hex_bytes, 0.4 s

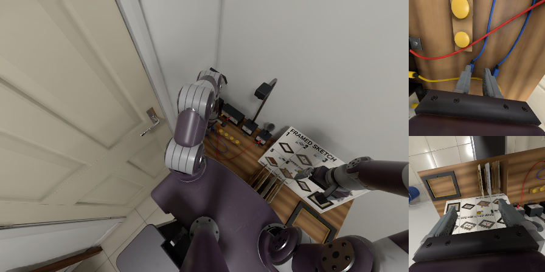R 403 595 82, 0 100 0, -74 0 67, 94. L 43 894 505, 0 100 1, -73 0 -69, 29. Base. Camera 928, 0 90 44, 100 0 0

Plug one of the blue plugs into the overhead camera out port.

8008008008008008000008027FE819800800800B95800800800
